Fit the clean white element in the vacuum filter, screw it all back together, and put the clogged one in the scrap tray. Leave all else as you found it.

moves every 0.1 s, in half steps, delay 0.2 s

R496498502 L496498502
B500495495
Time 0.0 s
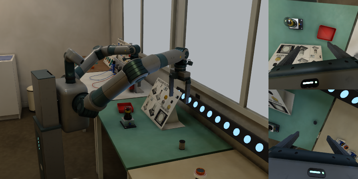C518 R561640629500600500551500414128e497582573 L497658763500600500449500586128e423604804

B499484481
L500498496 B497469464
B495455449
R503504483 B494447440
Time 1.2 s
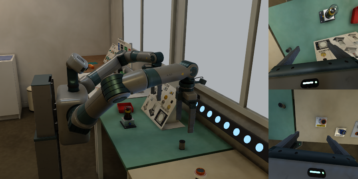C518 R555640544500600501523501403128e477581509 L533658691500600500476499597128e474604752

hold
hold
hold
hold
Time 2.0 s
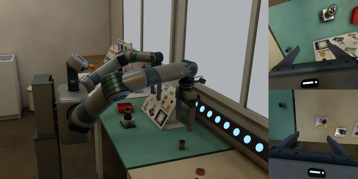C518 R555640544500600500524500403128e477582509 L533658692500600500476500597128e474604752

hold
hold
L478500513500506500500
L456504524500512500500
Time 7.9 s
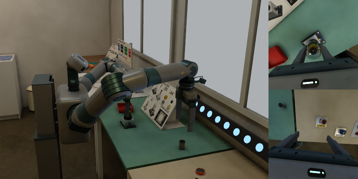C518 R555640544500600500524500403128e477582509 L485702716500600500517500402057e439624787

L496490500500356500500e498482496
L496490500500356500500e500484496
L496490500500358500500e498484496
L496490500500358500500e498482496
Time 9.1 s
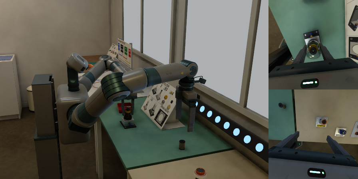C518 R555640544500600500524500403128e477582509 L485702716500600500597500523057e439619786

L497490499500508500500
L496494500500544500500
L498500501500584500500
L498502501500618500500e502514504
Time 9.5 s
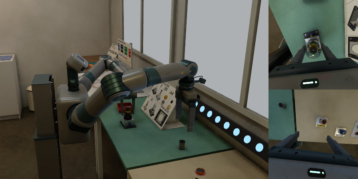C518 R555640544500600500524500403128e477582509 L485701716500600501599500517069e439619786

L498500501500632500500
L498500501500638500500
L497500499500640500500e502514504
L498500501500640500500
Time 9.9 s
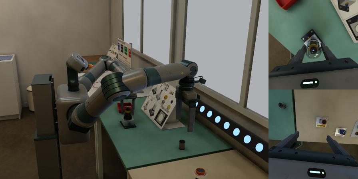C518 R555640544500600500524500403128e477582509 L485701716500600500592500460069e439622787

L498500501500640500500
L498500501500640500500e504514503
L498500501500640500500
L498500501500640500500
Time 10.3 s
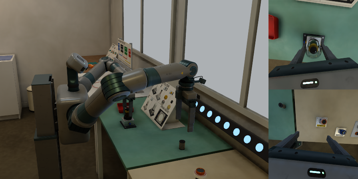C518 R555640544500600500524500403128e477582509 L485701716500600500529500404069e439624787

L497500499500640500500e502514504
L497500499500640500500
L499498498500640500500
L497500499500640500500e504512500
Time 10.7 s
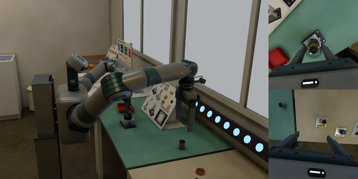C518 R555640544500600500523500403128e477582509 L485701716500600500463500407069e439626788

L498500501500640500500
L498500501500640500500
L498500501500640500500e504514500
L497500499500640500500
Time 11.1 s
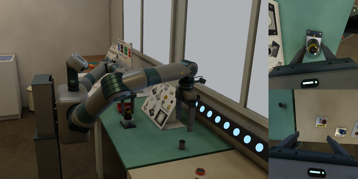C518 R555640544500600500524500403128e477582509 L485702716500600500409500459069e440628788

L497500499500640500500e503508501
L497500499500640500500
L498500501501640502500
L498500501501640502500e505512502
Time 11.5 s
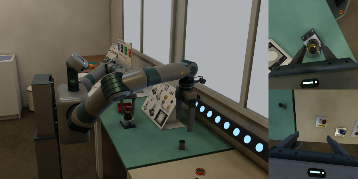C518 R555640544500600500524500403128e477582509 L485702716500600500406500535069e440630788

L498500501500636500500
L498500501500610500500
L498498501500578500460
L498498501500542500460
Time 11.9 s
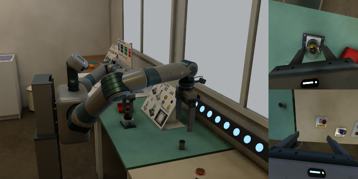C518 R555640544500600500524500403128e477582509 L485702716500600500456500590069e440632789

L498498501500512500460
L498498501500462500490e501490497
L498496501500414500490
L498496501500380500490
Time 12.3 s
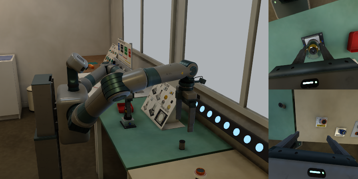C518 R555640544500600500523500403128e477582509 L485702716500600500478500598056e441633789

L498496501500364500500e497486499
L496494502500358500500
L496494502500356500500
L497494504500354500500e498486496
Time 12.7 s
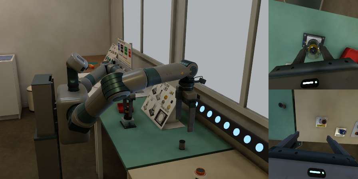C518 R555640544500600500523500403128e477582509 L485702716500600500419500559056e440631788

L497492504500354500500
L496492502500354500500
L496492502500354500500e500482496
L496492502500354500500e500480496
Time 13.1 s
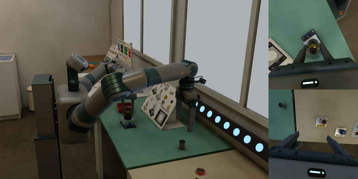C518 R555640544500600500523500403128e477582509 L485702716500600500400500494056e440629788

L496490502500354500500e498480496
L496490502500354500500e498482496
L496490502500356500500e498484496
L496488502500356500500e498482496
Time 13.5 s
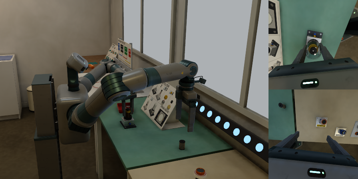C518 R555640544500600500524500403128e477582509 L485702716500600500442500419056e440626788

L496488502500354500500e498482496
L496488502500354500500e498482496
L496488502500354500500e498482496
L496488502500354500500e498482496
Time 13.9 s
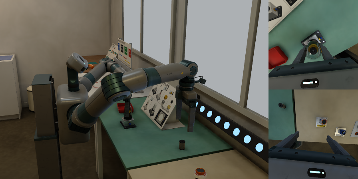C518 R555640544500600500523500403128e477582509 L485702716500600500516500401056e439624787

L496488500500354500500e498480496
L496488500500354500500e498482496
L496488500500354500500e499480494
L496488500500356500500e497480495
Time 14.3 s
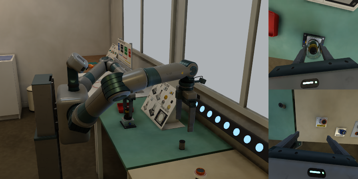C518 R555640544500600500524500403128e477582509 L485702716500600500582500442056e439622787

L496488500500362500500e497480495
L496488500500398500500
hold
hold
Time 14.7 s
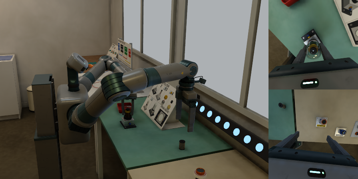C518 R555640544500600500523500403128e477582509 L485702716500600500600500505056e439619786

hold
hold
hold
L497488499500498500513
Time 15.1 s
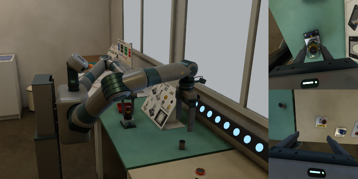C518 R555640544500600500523500403128e477582509 L485702716500600500598500522056e439619786

L497488499500506500500
L498492501500542500500
L498500501500584500500
L498502501500616500500e503518505
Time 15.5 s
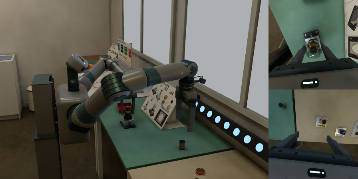C518 R555640544500600500524500403128e477582509 L485700716500600500598500520069e439619786

L498500501500632500500
L498500501500638500500e502512504
L498500501500640500500
L498500501500640500500
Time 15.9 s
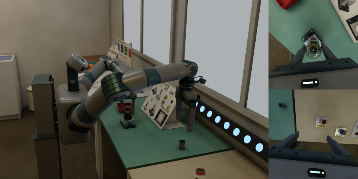C518 R555640544500600500524500403128e477582509 L485701716500600500592500460069e439621787

L498500501500640500500e504514503
L499500498500640500500
L497500499500640500500
L497500499500640500500e502514504
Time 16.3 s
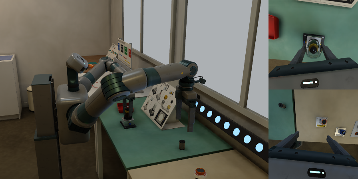C518 R555640544500600500524500403128e477582509 L485701716500600500538500408069e439624787

L498498501500640500500
L498500501498640501500
L498500501498640501500e503512501
L498500501500640500500
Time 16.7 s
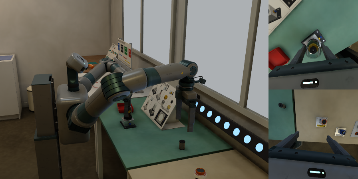C518 R555640544500600500523500403128e477582509 L485701716500600500463500407069e440626788

L498500501500640500500
L497500499500640500500e506512499
L497500499500640500500
L497500499500640500500
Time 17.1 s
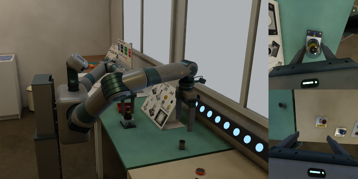C518 R555640544500600500524500403128e477582509 L485701716500600500409500459069e440628788

L497500499500640500500e502512504
L498498501500640500500
L498498501500640500500
L498500501500640500500e504514500
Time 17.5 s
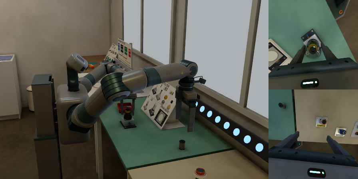C518 R555640544500600500523500403128e477582509 L485702716500600500406500534069e440630788

L498500501500636500500
L500500500500610500500
L499500498500578500460
L497500499500542500460
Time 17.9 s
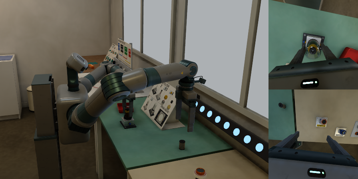C518 R555640544500600500524500403128e477582509 L485702716500600500456500590069e440632789

L498498501500512500460e501492497
L496498502500462500490
L496496502500416500490
L496496502500380500490
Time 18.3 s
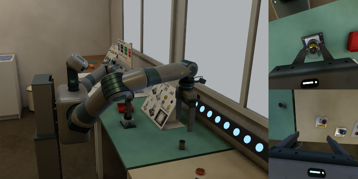C518 R555640544500600500523500403128e477582509 L485702716500600500478500597056e440632789

L496496502500364500500e502488495
L496494502500356500500
L496494502500354500500
L496494502500354500500e500484496
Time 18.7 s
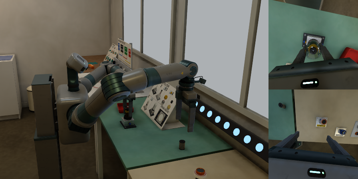C518 R555640544500600500523500403128e477582509 L485702716500600500426500567056e440631788

L496494502500354500500
L496492502500354500500
L496492502500354500500e498482496
L496492502500354500500e498480496
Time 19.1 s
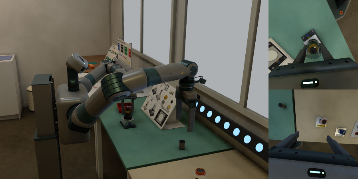C518 R555640544500600500523500403128e477582509 L485702716500600500400500494056e440629788

L496490502500354500500e498480496
L496490502500354500500e498482496
L496490502500354500500e498482496
L496488502500354500500e498482496
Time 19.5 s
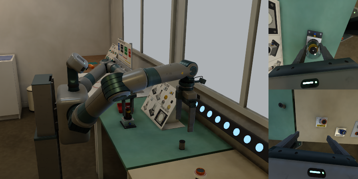C518 R555640544500600500524500403128e477582509 L485702716500600500434500425056e440626788

L496488502500354500500e498482496
L496488502500354500500e498482496
L496488502500354500500e496482497
L496488502500354500500e496482497
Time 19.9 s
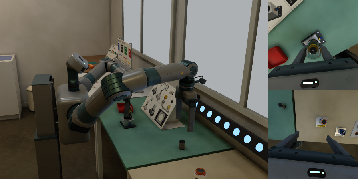C518 R555640544500600500524500403128e477582509 L485702716500600500516500401056e439624787

L496488502500354500500e499482494
L496488502500354500500e497480495
L496488502500354500500e497480495
L496488502500354500500e497480495
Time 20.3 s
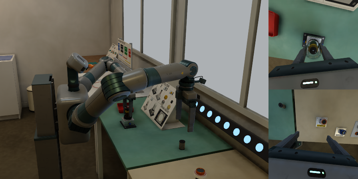C518 R555640544500600500523500403128e477582509 L485701716500600500582500442056e439621787

L496488502500362500500e497482495
L496488502500398500500
hold
hold
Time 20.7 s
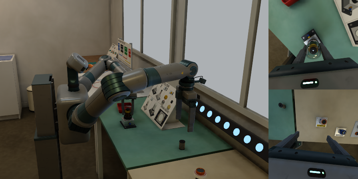C518 R555640544500600500523500403128e477582509 L485701716500600500599500511056e439619786

hold
hold
hold
L496488502500498500513
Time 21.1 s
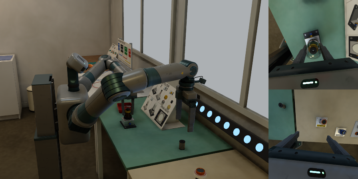C518 R555640544500600500523500403128e477582509 L485701716500600500598500521056e439619786

L496488502500506500500
L498492501500542500500
L500500500500584500500
L500502500500616500500e505514502
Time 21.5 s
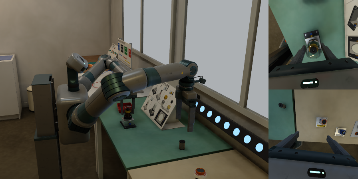C518 R555640544500600500524500403128e477582509 L484700716500600500598500520069e438619786

L499500498500632500500
L497500499500638500500
L497500499500640500500e504514504
L498500501500640500500
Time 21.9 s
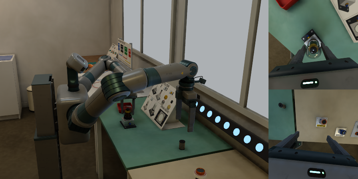C518 R555640544500600500524500403128e477582509 L485700716500600500592500460069e439621786

L498500501499640498500
L498500501499640498500e501514502
L498500501500640500500
L498500501500640500500
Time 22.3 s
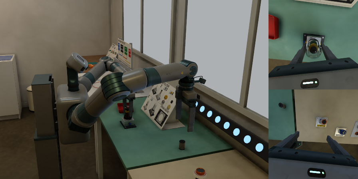C518 R555640544500600500524500403128e477582509 L485701716500600500529500404069e439624787

L497498499500640500500e504514503
L497500499500640500500
L497500499500640500500
L498500501500640500500e504512500
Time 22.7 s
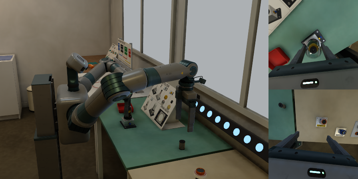C518 R555640544500600500524500403128e477582509 L485701716500600500454500411069e439626788

L498500501500640500500
L498500501500640500500
L497500499500640500500e504512500
L497500499500640500500
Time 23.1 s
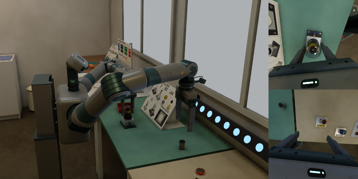C518 R555640544500600500524500403128e477582509 L485701716500600500405500468069e440628788

L497500499500640500500
L498500501500640500500e503512501
L498500501500640500500
L498500501500640500500
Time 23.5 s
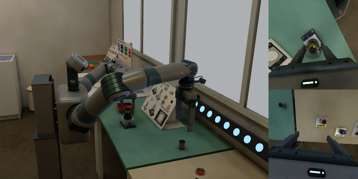C518 R555640544500600500523500403128e477582509 L485701716500600500406500535069e440630788

L498500501500636500500e505510497
L498498501500610500500
L498498501500576500460
L497498499500542500460
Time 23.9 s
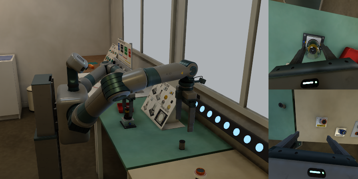C518 R555640544500600500523500403128e477582509 L485701716500600500456500590069e440632789

L496498502503512501460
L496498502501464502490
L496498502500416500490e501492497
L496496502501380502490
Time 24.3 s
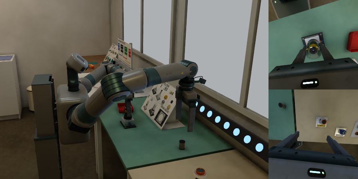C518 R555640544500600500523500403128e477582509 L485701716500600500475500597057e440632789

L496496502501362502500
L496496502501356502500e501484497
L496494502501354502500
L496494502501354502500
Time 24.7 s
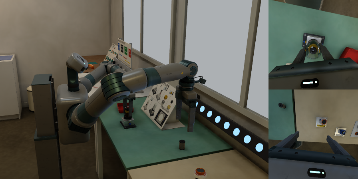C518 R555640544500600500523500403128e477582509 L485701716500600500426500567057e440631788

L496492502500354500500e500484496
L496492502500354500500e498482496
L496492502500354500500e498480496
L496490502500354500500e498480496
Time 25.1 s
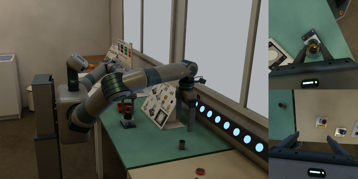C518 R555640544500600500523500403128e477582509 L485701716500600500400500494057e440628788

L496490502500356500500e500482496
L496490502500356500500e497484499
L496488502500354500500e497486499
L496488502500354500500e498482496
